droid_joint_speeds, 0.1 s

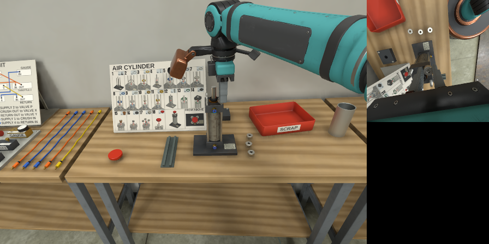R joints -13 -9 96 0 92 -65, 551 117 227, 0 0 -100, -98 21 0, 22. Base. Camera -18 317 539, 83 -10 -56, -17 -98 -9

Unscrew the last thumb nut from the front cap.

[-0.01, 0.00, 0.00, 0.01, 0.00, 2.03, 0.66, 0.000, 0.000, 0.00]
